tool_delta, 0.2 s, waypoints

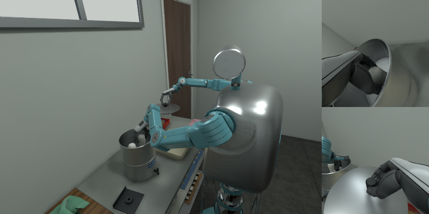R -5 481 1130, -22 80 -56, -96 -9 26, 22, tips 15 27 124, 21 67 125, 4 60 125. L -187 621 885, 0 100 0, 90 0 44, 46, tips 16 -16 125, 21 -78 125, 3 -75 126. Base. Camera 851, -4 41 91, 100 9 0

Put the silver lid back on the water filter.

R501500499500500500485t500510498i499495499m500497499 L500500500499500546482t500483497i500513499m501504498
